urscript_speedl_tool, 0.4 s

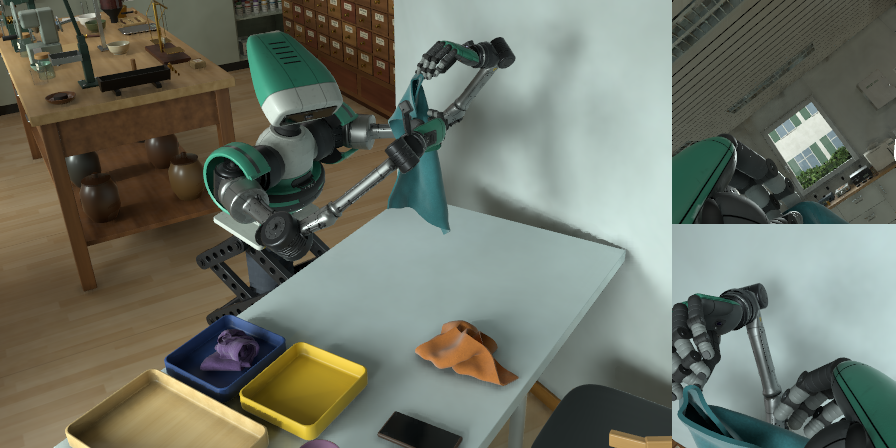R 171 625 1699, -21 4 98, 98 0 21, 40, tips 15 20 124, 21 75 125, 4 75 125, -12 76 122, -28 77 109. L 191 543 1782, -75 56 -35, 50 83 24, 0, tips 18 -45 123, 22 -61 127, 4 -49 122, -13 -50 122, -27 -52 109. Base. Camera 1075, -3 47 88, 100 6 0

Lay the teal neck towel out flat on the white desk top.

speedl(in_tool([0.007, -0.001, 0.064, 0.06, 0.00, 0.00]), a=5) # right
rq_move(157) # right
set_thumb([0.000, 0.001, 0.000]) # right
set_index([0.000, -0.005, 0.000]) # right
set_middle([0.000, -0.001, 0.000]) # right
set_ring([0.000, -0.005, 0.000]) # right
set_little([0.000, -0.005, 0.000]) # right
speedl(in_tool([0.000, 0.000, 0.000, 0.00, 0.00, 0.00]), a=5) # left
rq_move(255) # left
set_thumb([0.000, 0.000, 0.000]) # left
set_index([0.000, 0.000, 0.000]) # left
set_middle([0.000, 0.000, 0.000]) # left
set_ring([0.000, 0.000, 0.000]) # left
set_little([0.000, 0.000, 0.000]) # left
set_base([0.000, 0.000, 0.000])
